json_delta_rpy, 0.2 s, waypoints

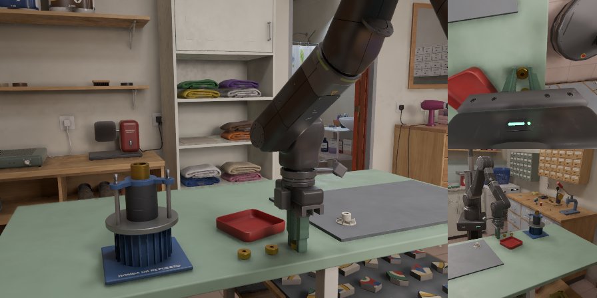R 550 215 14, 0 0 -100, -95 -33 0, 24. Camera -165 350 318, 99 1 -16, 1 -100 -1

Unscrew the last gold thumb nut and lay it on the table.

{"arm": {"position": {"x": 0.0, "y": 0.0, "z": 0.1}, "rotation": {"roll": 0.1, "pitch": -0.1, "yaw": 0.0}, "grip": 0.34}}
